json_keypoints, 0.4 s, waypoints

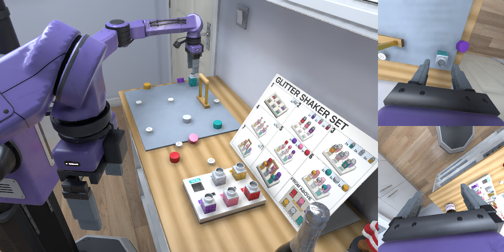R 334 -260 323, 0 0 -100, 0 100 0, 94. L 401 710 102, 0 0 -100, -44 90 0, 54. Base. Camera 490 -527 654, -7 81 -59, 100 9 1
{"right": {"points": [334.4, -260.5, 443.1, 334.5, -317.4, 323.0, 334.4, -203.4, 323.1]}, "left": {"points": [400.4, 710.0, 221.9, 384.3, 743.0, 101.8, 416.7, 676.1, 102.0]}, "base": [0.0, 0.0, 0.000]}

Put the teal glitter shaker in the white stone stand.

{"right": {"points": [334.4, -260.6, 443.0, 334.4, -317.5, 323.0, 334.4, -203.5, 323.0]}, "left": {"points": [399.2, 709.7, 194.2, 383.1, 743.2, 74.1, 415.9, 676.0, 74.3]}}
